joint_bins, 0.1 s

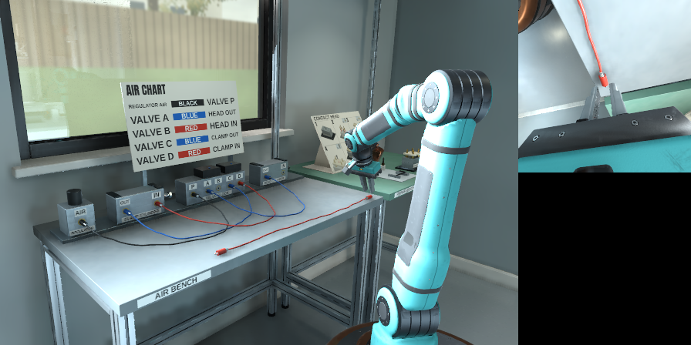R joints 40 -13 127 -24 54 67, 381 -369 44, -4 -41 -91, 100 -9 0, 19. Camera -278 1014 483, 64 -73 -25, -75 -66 1

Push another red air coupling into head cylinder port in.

128 129 130 127 126 130 44
